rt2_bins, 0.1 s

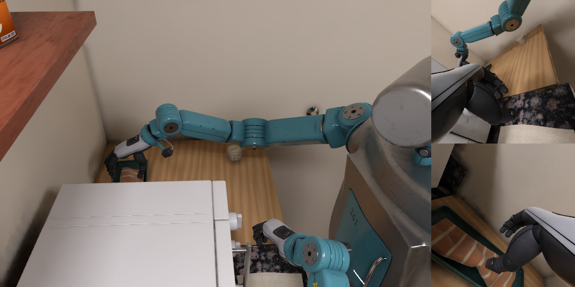R 706 -331 1008, 18 -1 -98, 98 -1 18, 61, tips 15 9 124, 21 84 125, 4 85 125. L 345 -34 989, 11 -24 -97, -41 87 -26, 35, tips 15 -21 124, 21 -72 125, 4 -71 125. Base. Camera 542 472 1704, -10 -79 -60, -99 13 0

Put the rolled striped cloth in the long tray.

0 127 128 130 128 129 128 95 128 128 128 128 128 128 128 128 128 128 128 128 128 128 128 161 128 128 128 128 128 128 128 128 128 128 128 128
